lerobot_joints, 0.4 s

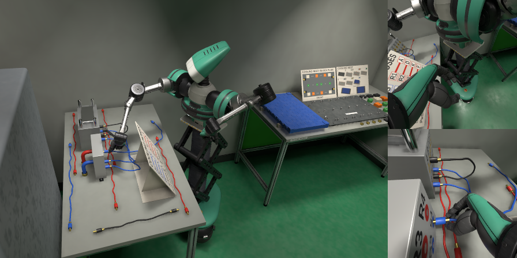R joints 93 21 -122 62 -94 97 19, 549 -284 908, 35 -34 -87, -84 -53 -13, 8, tips 14 28 125, 24 50 126, 7 52 127, -10 40 66, -21 39 59. L joints -2 132 0 117 -20 88 94, 254 291 1143, -35 20 -92, 32 94 9, 29, tips 15 -25 124, 24 -69 125, 7 -68 125, -10 -40 66, -21 -39 60. Torso joints 320. Base. Camera 1355 1002 2093, -65 -51 -56, -65 75 8
{"right_j1.pos": 93.4, "right_j2.pos": 21.3, "right_j3.pos": -121.6, "right_j4.pos": 61.8, "right_j5.pos": -93.8, "right_j6.pos": 96.5, "right_j7.pos": 19.1, "right_grip.pos": 9, "right_thumb_x.pos": 14.1, "right_thumb_y.pos": 28.3, "right_thumb_z.pos": 124.8, "right_index_x.pos": 23.8, "right_index_y.pos": 50.4, "right_index_z.pos": 125.8, "right_middle_x.pos": 7.0, "right_middle_y.pos": 52.5, "right_middle_z.pos": 126.8, "right_ring_x.pos": -9.9, "right_ring_y.pos": 40.0, "right_ring_z.pos": 66.0, "right_little_x.pos": -21.0, "right_little_y.pos": 38.8, "right_little_z.pos": 59.4, "left_j1.pos": -1.9, "left_j2.pos": 131.7, "left_j3.pos": 0.1, "left_j4.pos": 117.4, "left_j5.pos": -20.1, "left_j6.pos": 88.1, "left_j7.pos": 94.3, "left_grip.pos": 30, "left_thumb_x.pos": 15.2, "left_thumb_y.pos": -24.9, "left_thumb_z.pos": 124.2, "left_index_x.pos": 24.1, "left_index_y.pos": -68.8, "left_index_z.pos": 124.8, "left_middle_x.pos": 6.5, "left_middle_y.pos": -68.4, "left_middle_z.pos": 125.3, "left_ring_x.pos": -9.9, "left_ring_y.pos": -40.1, "left_ring_z.pos": 66.2, "left_little_x.pos": -21.2, "left_little_y.pos": -38.9, "left_little_z.pos": 59.9, "t1.pos": 320.3, "forward.pos": 0.0, "left.pos": 0.0, "turn_left.pos": 0.0}

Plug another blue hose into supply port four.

{"right_j1.pos": 93.4, "right_j2.pos": 21.3, "right_j3.pos": -121.6, "right_j4.pos": 61.7, "right_j5.pos": -93.8, "right_j6.pos": 96.5, "right_j7.pos": 19.1, "right_grip.pos": 0, "right_thumb_x.pos": 15.9, "right_thumb_y.pos": 47.6, "right_thumb_z.pos": 119.7, "right_index_x.pos": 21.7, "right_index_y.pos": 42.5, "right_index_z.pos": 122.2, "right_middle_x.pos": 5.3, "right_middle_y.pos": 43.2, "right_middle_z.pos": 121.3, "right_ring_x.pos": -9.9, "right_ring_y.pos": 40.0, "right_ring_z.pos": 63.0, "right_little_x.pos": -20.0, "right_little_y.pos": 38.8, "right_little_z.pos": 56.2, "left_j1.pos": -1.9, "left_j2.pos": 131.7, "left_j3.pos": 0.1, "left_j4.pos": 117.4, "left_j5.pos": -20.1, "left_j6.pos": 88.1, "left_j7.pos": 94.3, "left_grip.pos": 30, "left_thumb_x.pos": 15.2, "left_thumb_y.pos": -24.7, "left_thumb_z.pos": 124.2, "left_index_x.pos": 24.3, "left_index_y.pos": -68.6, "left_index_z.pos": 124.9, "left_middle_x.pos": 6.5, "left_middle_y.pos": -69.1, "left_middle_z.pos": 125.4, "left_ring_x.pos": -10.0, "left_ring_y.pos": -40.1, "left_ring_z.pos": 66.3, "left_little_x.pos": -21.0, "left_little_y.pos": -39.5, "left_little_z.pos": 59.3, "t1.pos": 320.3, "forward.pos": -0.1, "left.pos": -0.1, "turn_left.pos": 0.0}
